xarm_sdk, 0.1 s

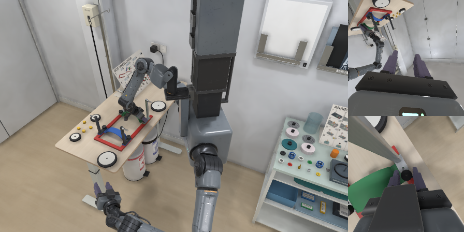R 299 -549 935, -43 -25 -87, -51 86 1, 37. L 515 200 1220, 37 -92 -16, 85 26 45, 44. Base. Camera 284 913 2228, -11 -74 -66, -99 15 -1
right.set_servo_cartesian([299.4, -549.2, 935.1, 179.6, -30.0, -148.9])
right.set_gripper_position(332)
left.set_servo_cartesian([514.9, 200.0, 1219.7, 109.7, 61.3, 39.4])
left.set_gripper_position(397)
base.move(0.0, 0.0, 0.0)

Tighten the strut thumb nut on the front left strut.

right.set_servo_cartesian([299.6, -549.4, 935.1, 180.0, -29.7, -124.6])
left.set_servo_cartesian([514.8, 200.0, 1219.7, 109.8, 61.2, 39.5])
